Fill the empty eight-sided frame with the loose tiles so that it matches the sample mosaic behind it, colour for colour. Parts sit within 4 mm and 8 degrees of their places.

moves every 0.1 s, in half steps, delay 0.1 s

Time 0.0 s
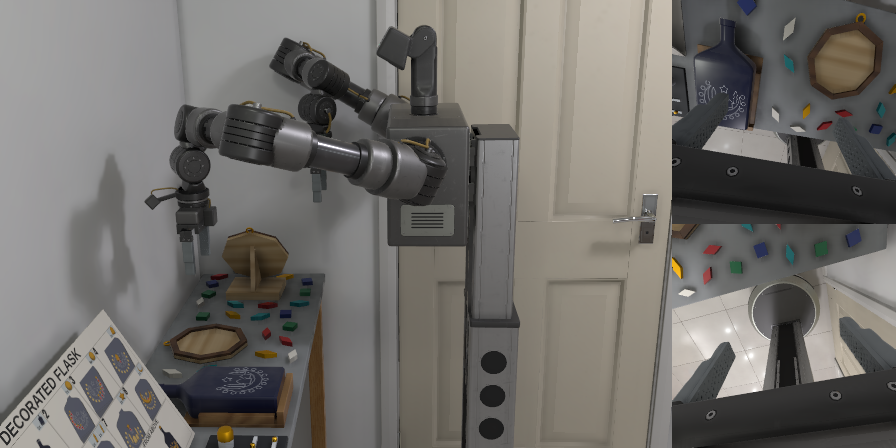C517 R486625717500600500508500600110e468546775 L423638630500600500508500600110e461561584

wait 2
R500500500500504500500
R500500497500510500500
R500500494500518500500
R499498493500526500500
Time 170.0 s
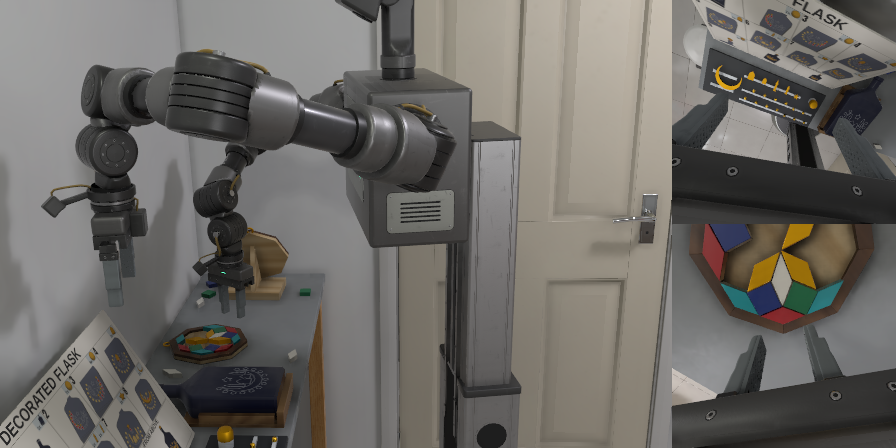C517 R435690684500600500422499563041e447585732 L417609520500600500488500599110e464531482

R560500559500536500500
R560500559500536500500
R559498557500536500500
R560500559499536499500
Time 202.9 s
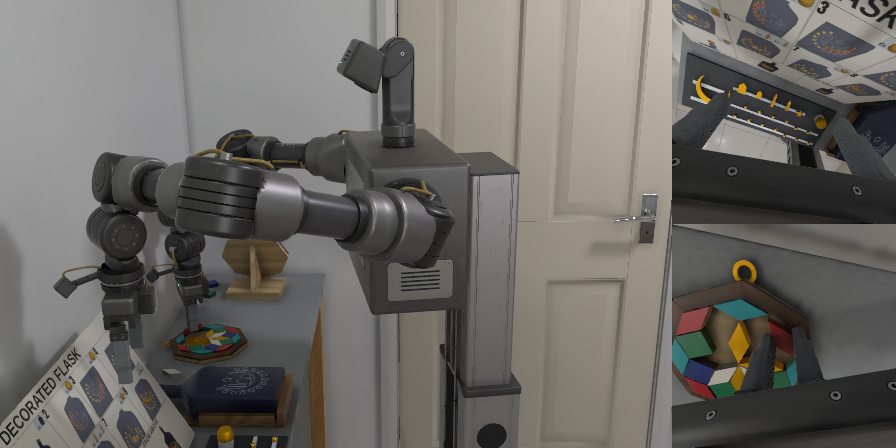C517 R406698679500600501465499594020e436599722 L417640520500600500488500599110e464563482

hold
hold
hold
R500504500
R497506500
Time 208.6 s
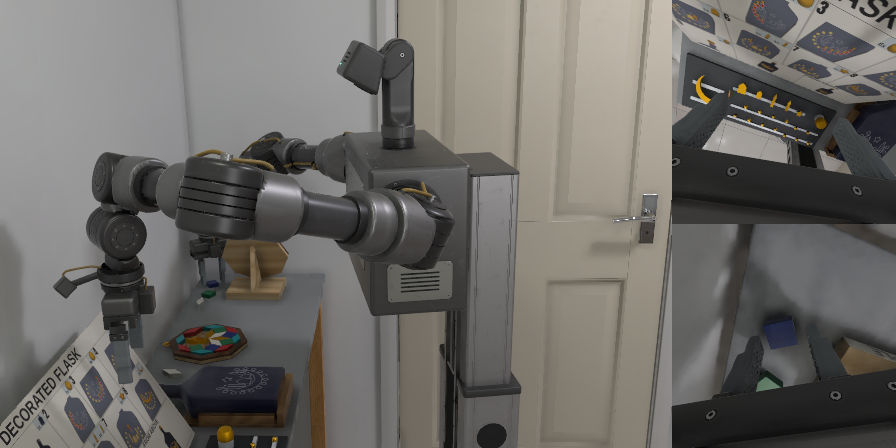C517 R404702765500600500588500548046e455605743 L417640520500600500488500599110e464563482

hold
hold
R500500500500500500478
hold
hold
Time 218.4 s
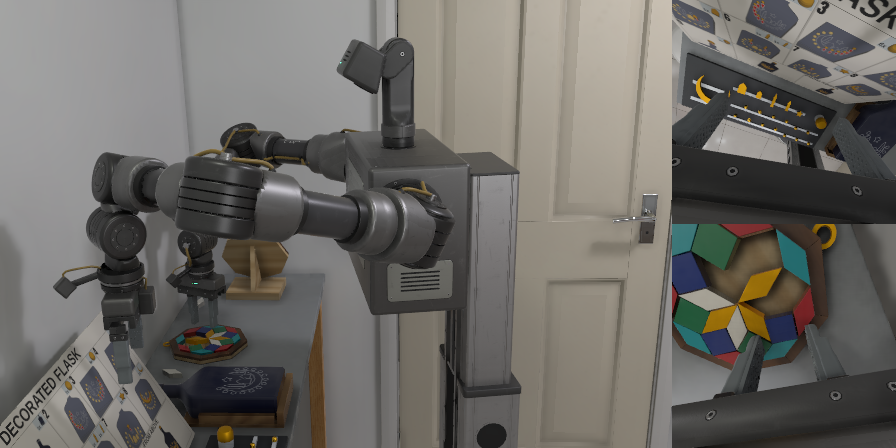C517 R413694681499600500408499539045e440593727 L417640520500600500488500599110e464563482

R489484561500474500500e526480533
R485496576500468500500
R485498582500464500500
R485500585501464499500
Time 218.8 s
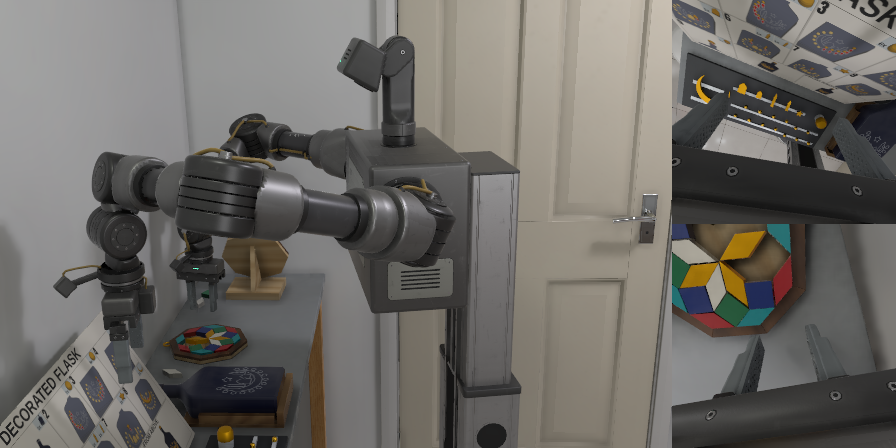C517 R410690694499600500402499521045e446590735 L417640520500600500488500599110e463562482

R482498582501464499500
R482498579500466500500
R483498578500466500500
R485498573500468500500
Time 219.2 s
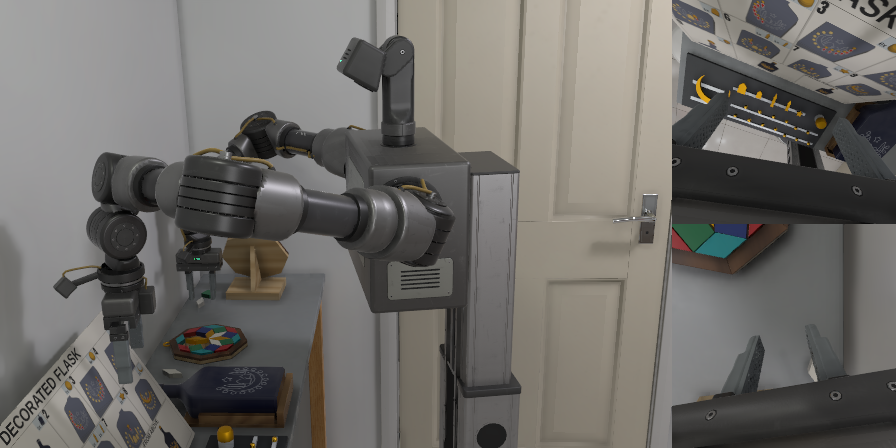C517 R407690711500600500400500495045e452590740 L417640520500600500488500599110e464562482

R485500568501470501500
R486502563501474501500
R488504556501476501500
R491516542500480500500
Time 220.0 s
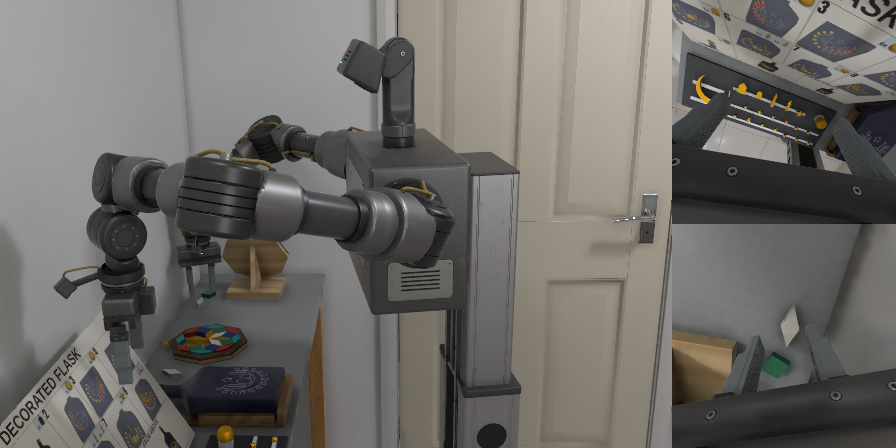C517 R402697731500600500406500466045e454596742 L417640520500600500488500599110e464562482

R500526500500500500500
R499516499
R499510499
hold
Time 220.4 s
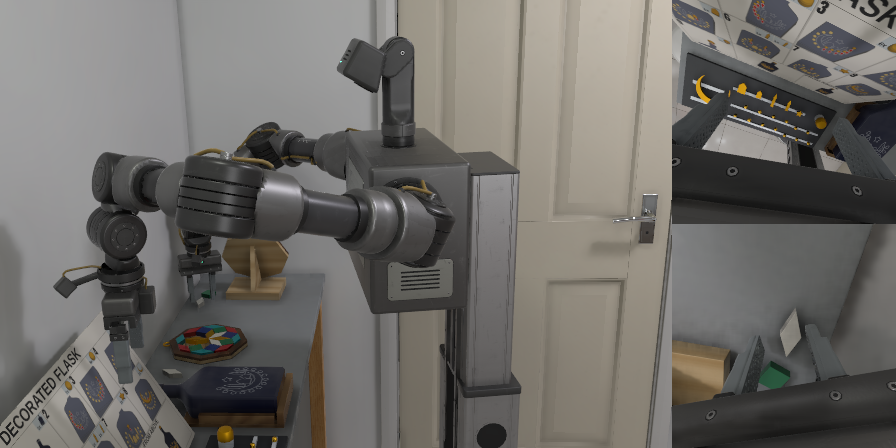C517 R402702731500600500406500466045e453598741 L417640520500600500488500599110e464563482

hold
hold
R500500500500500500471
R500500500
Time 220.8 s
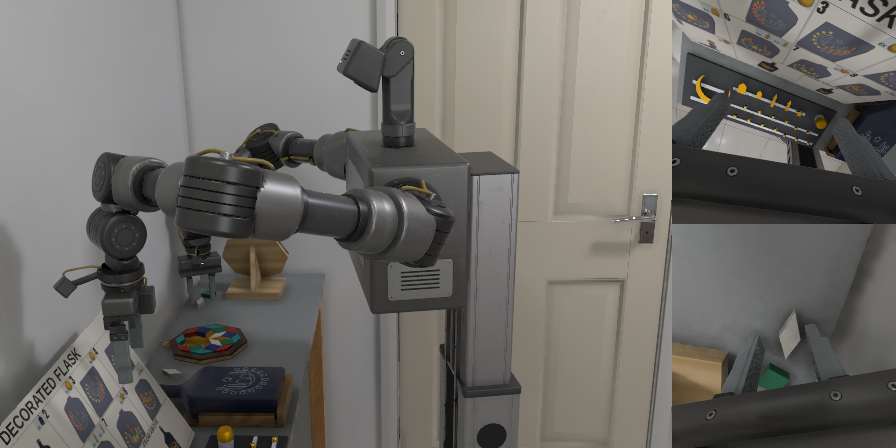C517 R402702731500600500406500466039e453598741 L417640520500600500488500599110e464563482

hold
hold
hold
hold
R500500500500500500495
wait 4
R501490499
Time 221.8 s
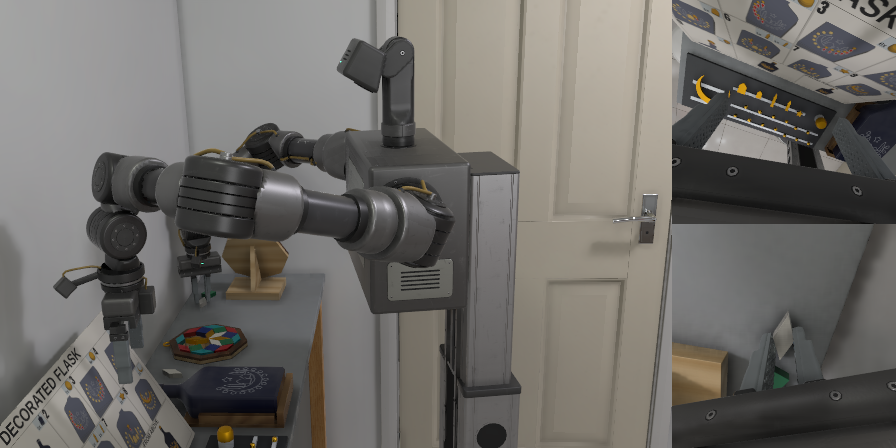C517 R402702731500600500406500466020e453598741 L417640520500600500488500599110e464563482

R501480499
R501462499
R504450493500498500500
R512450466500492500500
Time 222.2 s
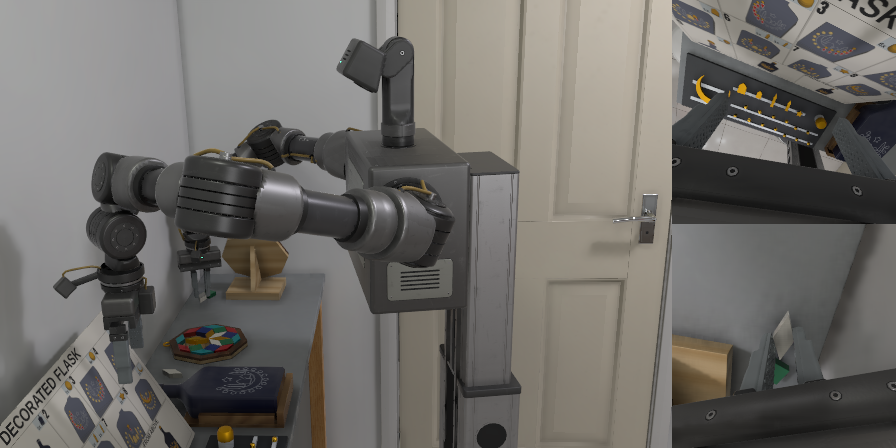C517 R402695731499600500406499465020e455595743 L417640520500600500488500599110e464563482

R519460437501486499500
R524478415501480499500
R522490406500474500500e482486484
R521498404499470499500
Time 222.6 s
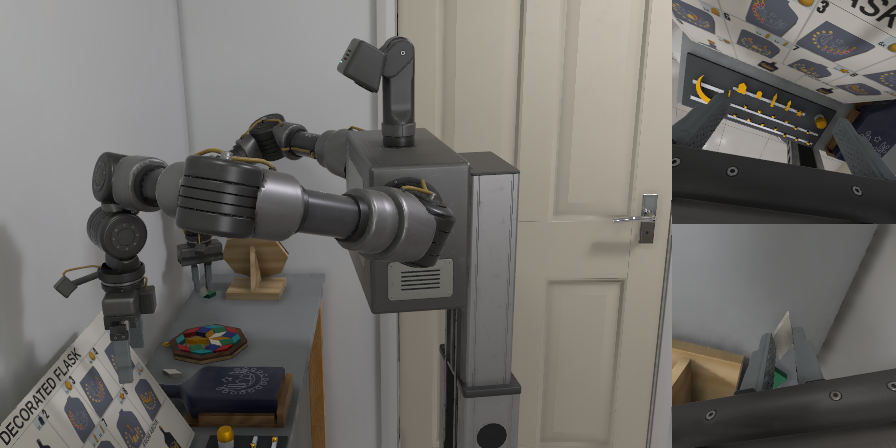C517 R407690715499600501412500452020e453591742 L417640520500600500488500599110e464562482

R515500410499470499500
R512500421499470499500
R511498431500470500500
R509500438500472500500
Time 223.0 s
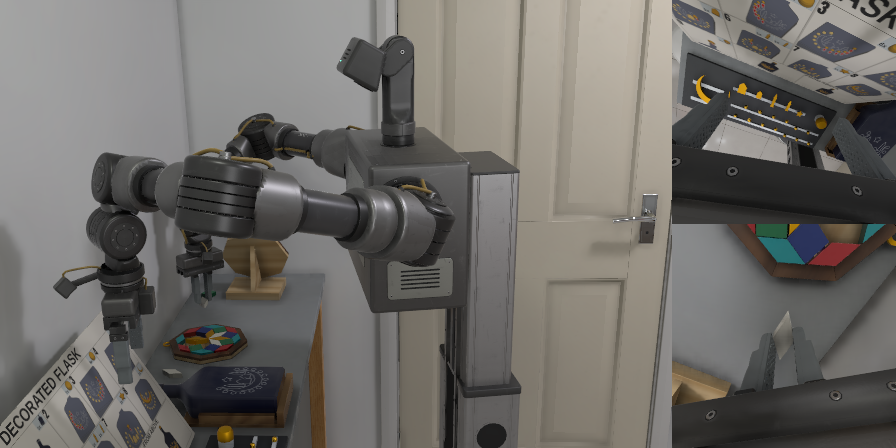C517 R410689698500600500425500434020e447591736 L417640520500600500488500599110e463562482

R506500444500472500500
R505500448499474499500
R505500451499476499500e476494473
R506500455499478501500e479492473
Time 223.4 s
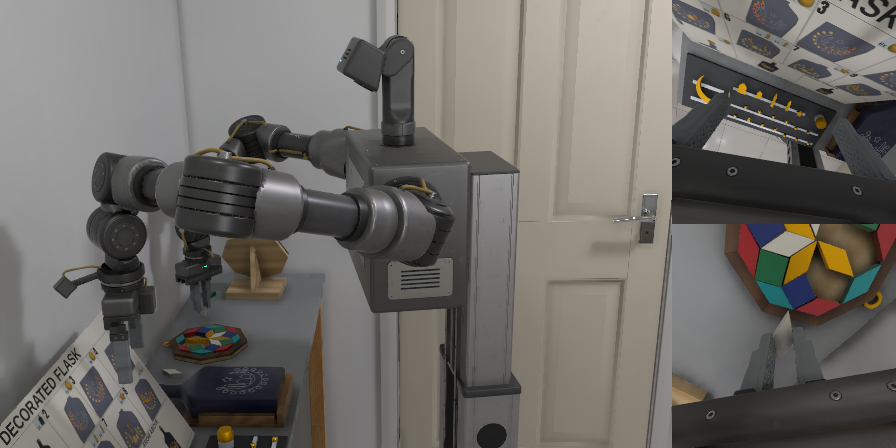C517 R411690686500600500439500421020e442591729 L417640520500600500488500599110e463562482

R506498455499480501500
R506498458500482500500
R505498462500482500500
R503500466500482500500
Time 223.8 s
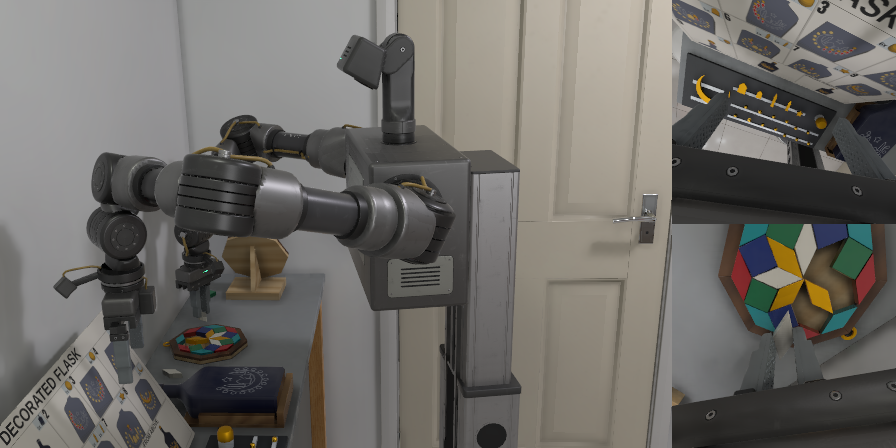C517 R412689677500600500450500413020e438590724 L417640520500600500488500599110e463562482

R502502470500486500500
R502510476500488500500
R502518482500492500500
R502522490500496500500
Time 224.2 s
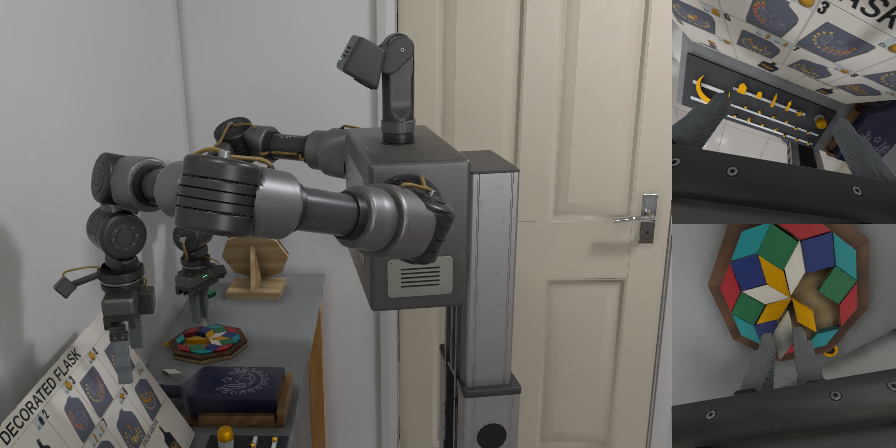C517 R413691672500600500458500409020e435591720 L417640520500600500488500599110e463562482

R501522496
R500518500
R500516500
R500510500
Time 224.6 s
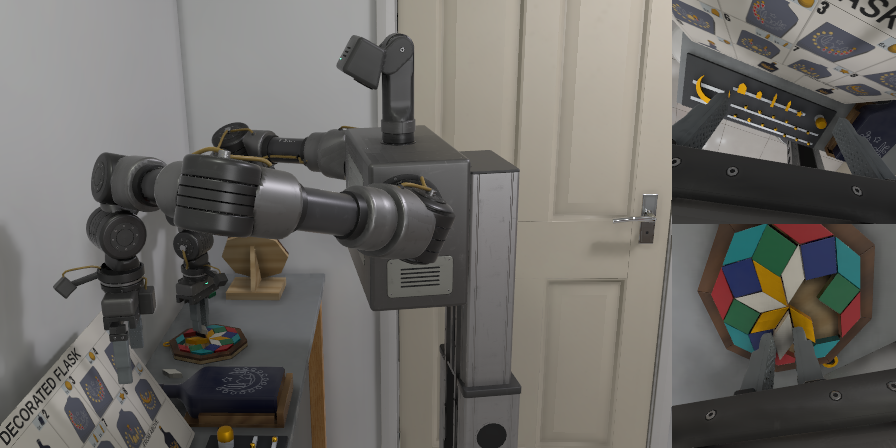C517 R413695672500600500459500409020e434594719 L417640520500600500488500599110e463562482

R499506499
hold
R500500500
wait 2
R499500501500498500500
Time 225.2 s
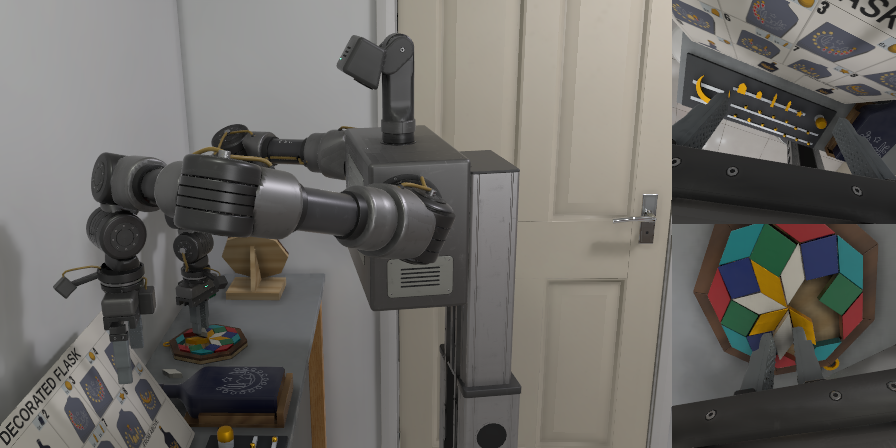C517 R412696672500600500459500409020e434595719 L417640520500600500488500599110e463562482

R499502501
R499504501
R500504500
R500504500
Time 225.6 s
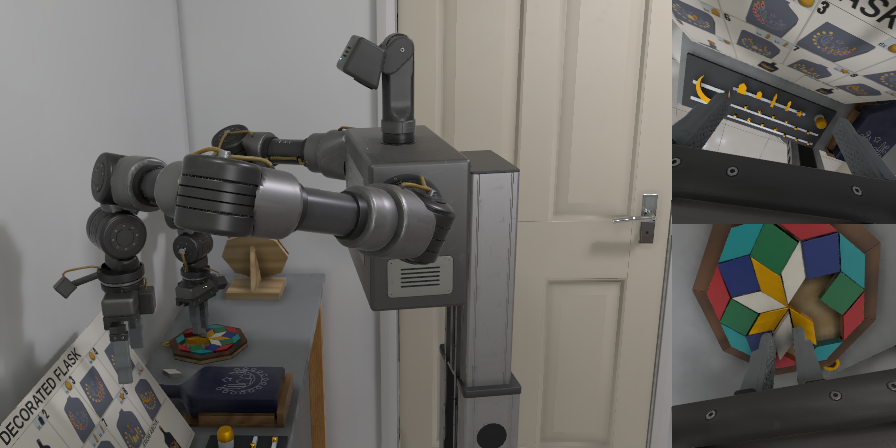C517 R412697672500600500460500409020e434595718 L417640520500600500488500599110e463562482

R500504500
R500504500
hold
R500502500
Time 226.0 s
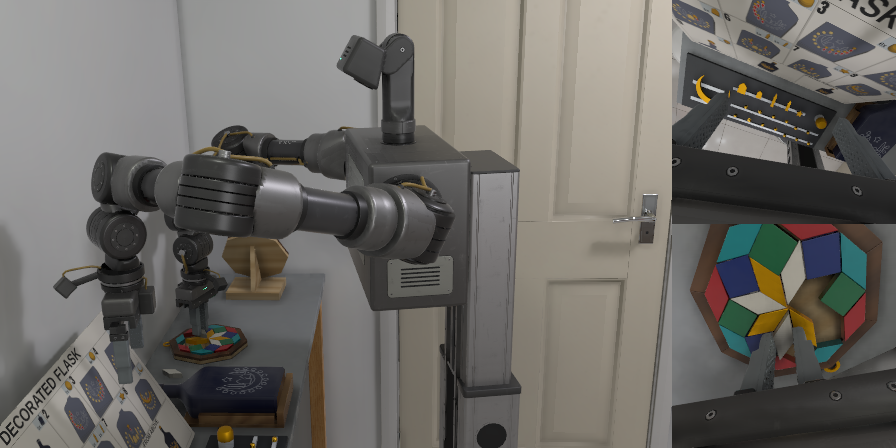C517 R412698672500600500460500409020e434595718 L417640520500600500488500599110e463562482

hold
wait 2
R501500501
R503502500
R504504501
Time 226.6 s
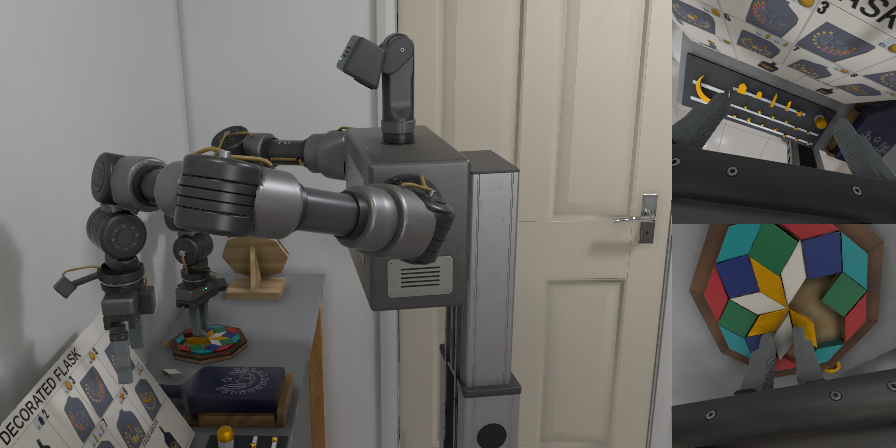C517 R412698672500600500460500409020e434596718 L417640520500600500488500599110e463562482

R504506501
hold
hold
hold
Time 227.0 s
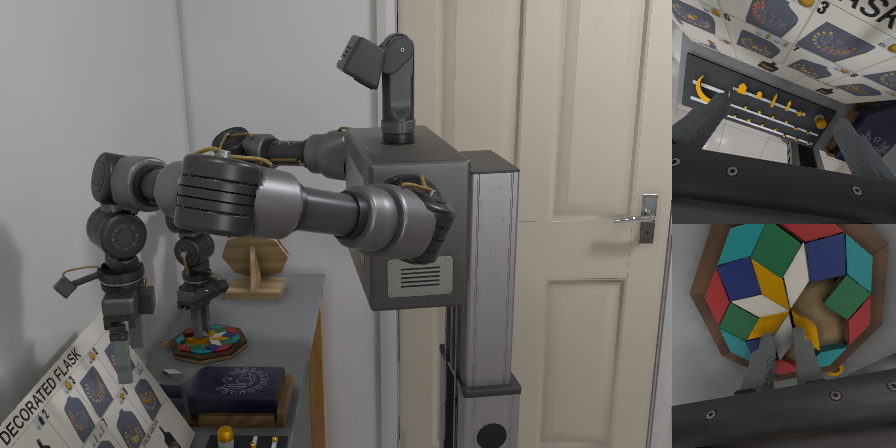C517 R413699672500600500460500409020e434596719 L417640520500600500488500599110e463562482

R500498500500500500515
R500498500500500500507
hold
hold
hold
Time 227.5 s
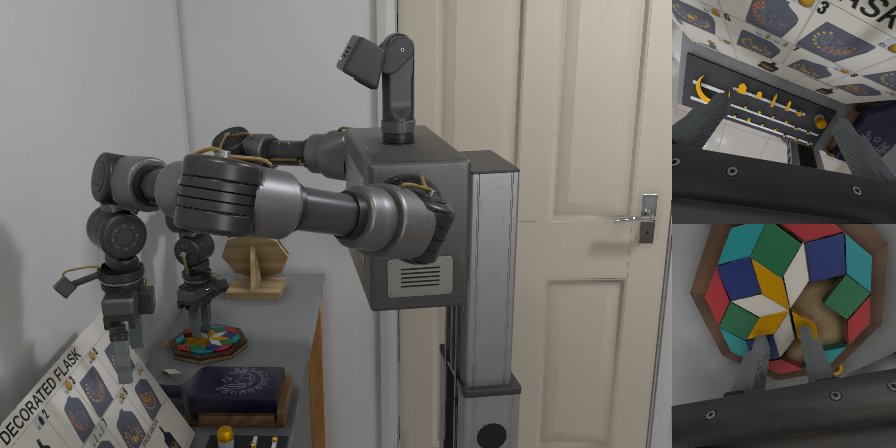C517 R413699672500600500460500409027e434596719 L417640520500600500488500599110e463562482

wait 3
R500492500500500500516
R500480500
R499464501500502500500
R500454506500506500500
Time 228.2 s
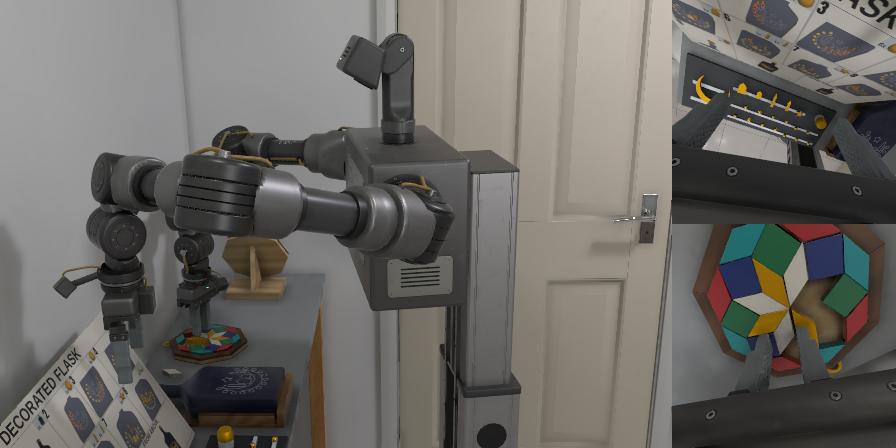C517 R413696672500600500459500409039e435594719 L417640520500600500488500599110e463562482

R498458518500516500500
R498472530500526500500
R497484537500534500500
R497490540500536500500
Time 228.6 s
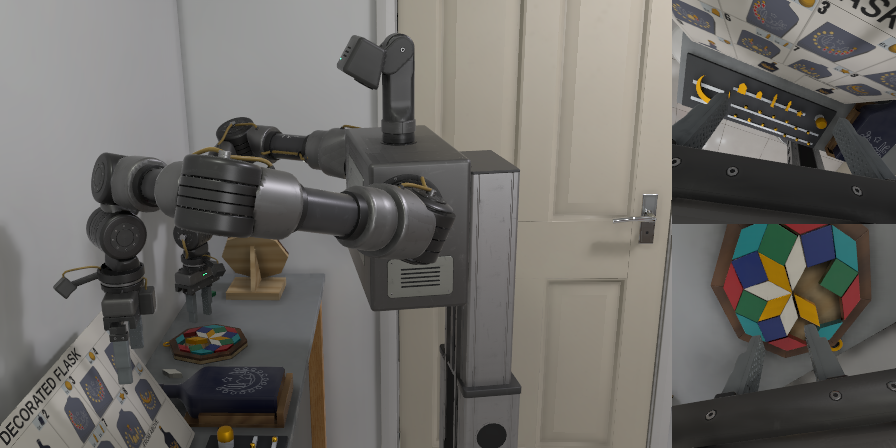C517 R412688676499600500447500415043e438590725 L417640520500600500488500599110e463562482

R495494538500536500500
R497494537500536500500
R497492537500536500500
R497490537500536500500e518490521
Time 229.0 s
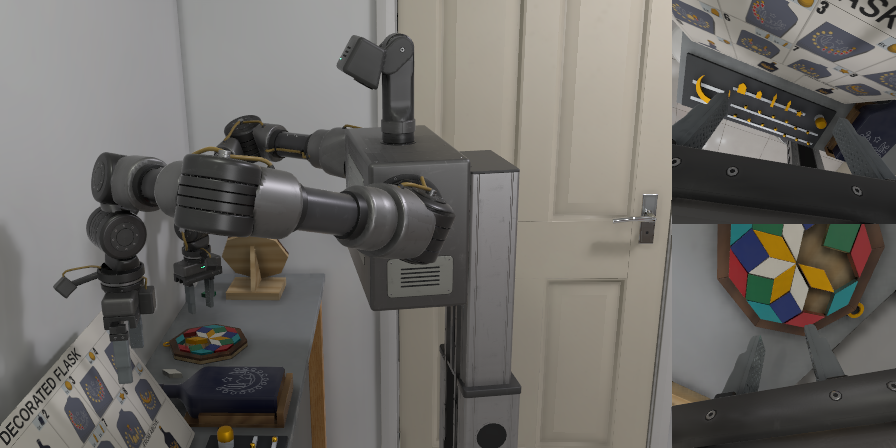C517 R411687684500600500427500432043e442590730 L417640520500600500488500599110e463562482

R495492538500536500500
R495492538500536500500
R497494537500536500500
R497494537500536500500
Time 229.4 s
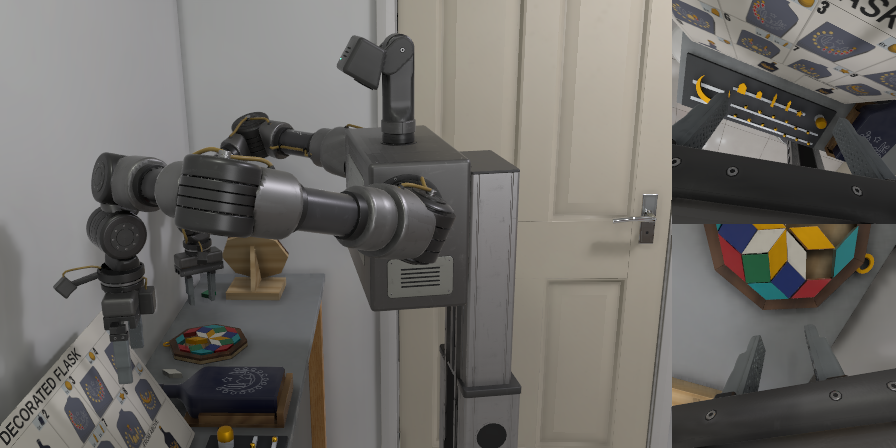C517 R410685692499600500411499454043e446589735 L417640520500600500488500599110e463562482

R497494537500536500500
R495494538500536500500
R495494541500534500500
R494494545500534500500
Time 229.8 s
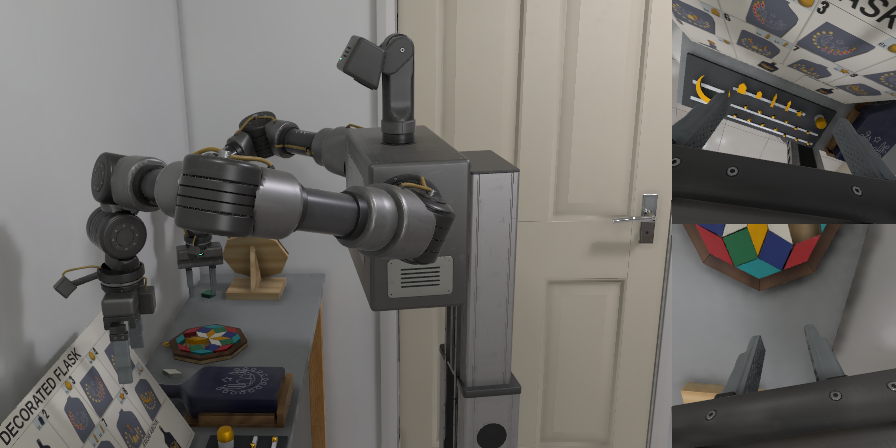C517 R409684700500600500402500479043e450589739 L417640520500600500488500599110e463562482

R492494552500536500500
R491494556500536500500
R492496561500536500500
R491496562500536500500e518494513
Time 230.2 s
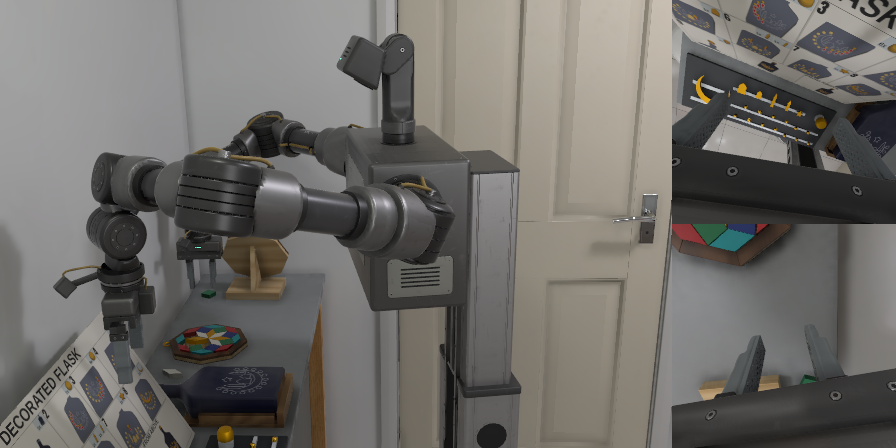C517 R408683712500600500400500505043e455590743 L417640520500600500488500599110e463562482

R489496564501536499500
R489496564501534501500
R492498558501532501500
R492498555500532500500
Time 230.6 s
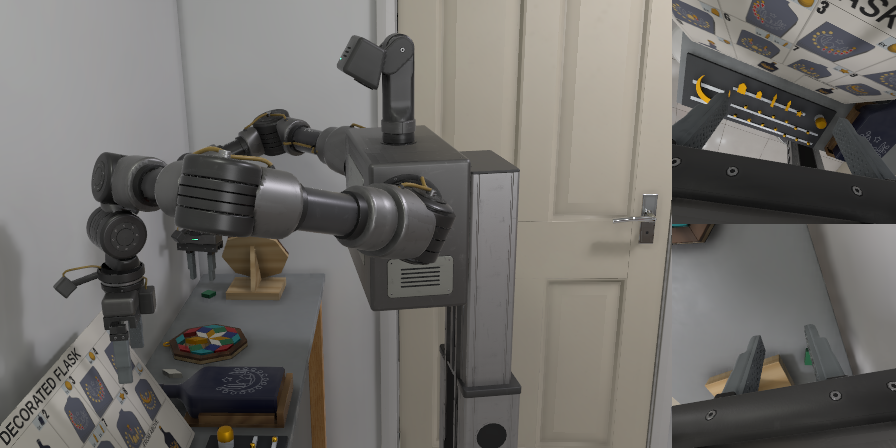C517 R406682725499600500405499530043e458589746 L417640520500600500488500599110e463562482

R492504552500528500500
R491514551500522500500
R494526542500514500500
R495536532
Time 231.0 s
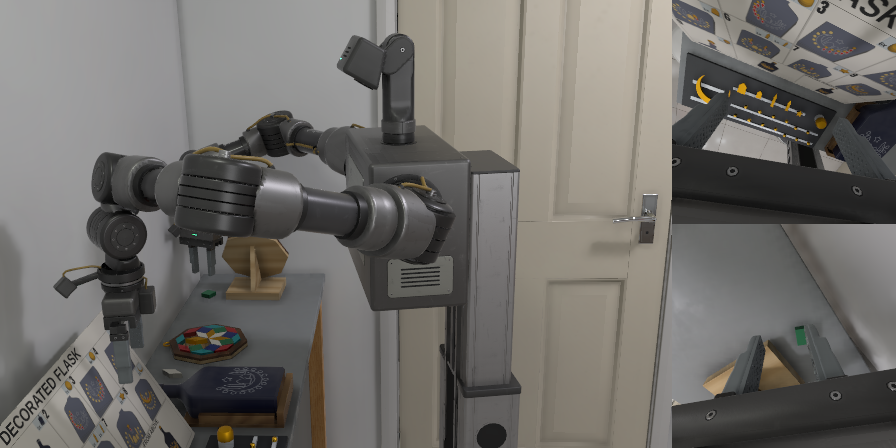C517 R404684736500600500412500547043e459591746 L417640520500600500488500599110e463562482

R497536523
R497530517
R497518511
R500510508
